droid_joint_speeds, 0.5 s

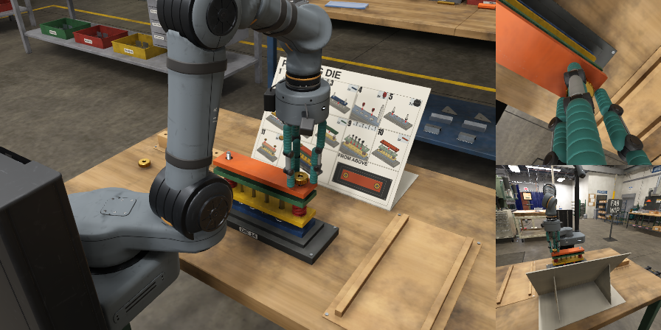R joints 63 -52 3 115 -20 72 -108, 404 -189 168, 1 0 -100, 97 -23 1, 40. Torso joints 759. Base. Camera -294 -560 686, 69 50 -53, 57 -82 -3

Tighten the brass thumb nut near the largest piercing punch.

[-0.04, 0.03, 0.00, 0.01, -0.02, 0.01, 0.00, 1.00, 0.000, 0.000, 0.000, 0.000]
